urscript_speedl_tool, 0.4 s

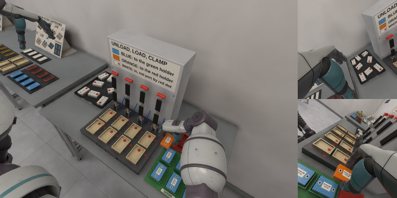R 142 719 427, -1 100 1, -83 -1 56, 45, tips 21 24 153, 30 89 155, 5 90 155. L -517 353 726, 0 100 0, -54 0 -84, 119, tips 21 14 152, 30 -130 154, 6 -130 154. Base. Camera 795, 4 70 71, 100 -6 0

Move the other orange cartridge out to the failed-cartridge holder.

speedl(in_tool([-0.195, -0.141, 0.070, 0.00, 0.00, 0.00]), a=5) # right
rq_move(191) # right
set_thumb([0.000, 0.000, 0.000]) # right
set_index([0.000, 0.000, 0.000]) # right
set_middle([0.000, 0.000, 0.000]) # right
speedl(in_tool([0.000, 0.000, 0.000, 0.00, 0.00, 0.00]), a=5) # left
rq_move(0) # left
set_thumb([0.000, 0.000, 0.000]) # left
set_index([0.000, 0.000, 0.000]) # left
set_middle([0.000, 0.000, 0.000]) # left
set_base([0.000, 0.000, 0.000])
